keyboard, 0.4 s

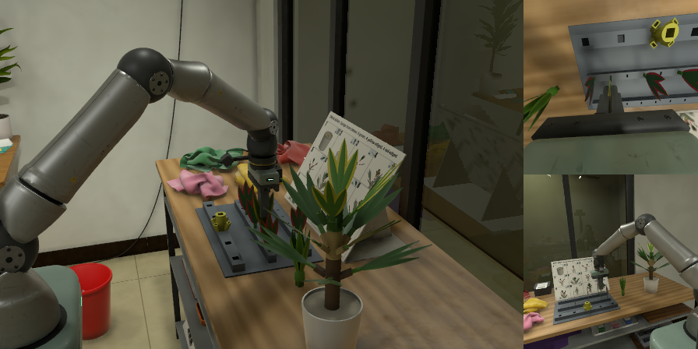R -6 587 1243, 0 100 0, -29 0 96, 2. Base. Camera 703, -1 37 93, 100 2 0

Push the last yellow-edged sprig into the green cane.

> a34 r58 s40 k2 q9 l1 x2
